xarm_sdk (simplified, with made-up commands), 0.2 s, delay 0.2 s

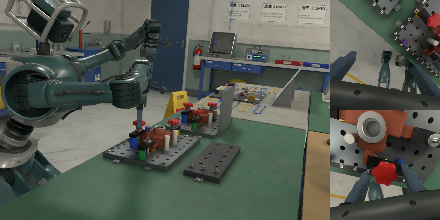R 388 -29 112, 1 0 -100, 0 -100 0, 62. L 425 225 264, 0 0 -100, 0 -100 0, 110. Base. Camera 376 -1268 467, 8 97 -24, 100 -7 7
right.set_servo_cartesian([388.0, -28.7, 112.1, -179.8, -0.3, 0.0])
right.set_gripper_position(480)
left.set_servo_cartesian([424.6, 225.3, 263.6, 180.0, 0.0, 0.0])
left.set_gripper_position(850)
base.move(0.0, 0.0, 0.0)

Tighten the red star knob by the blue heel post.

right.set_servo_cartesian([388.1, -28.7, 111.4, -180.1, -0.3, 47.5])
left.set_servo_cartesian([424.6, 225.3, 263.4, 180.0, 0.0, 0.0])
